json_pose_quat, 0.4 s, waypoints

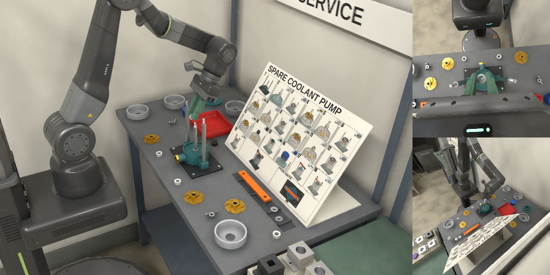R 454 2 191, -47 0 -88, 0 100 0, 21. Base. Camera -42 -1059 873, 38 74 -55, 89 -46 0
{"arm": {"position": [0.454, 0.002, 0.191], "rotation": [0.244, 0.000, -0.970, 0.002], "gripper": 0.021}, "base": [0.000, 0.000, 0.000]}

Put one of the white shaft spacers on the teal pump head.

{"arm": {"position": [0.461, 0.003, 0.115], "rotation": [0.242, -0.001, -0.970, -0.001], "gripper": 0.000}}
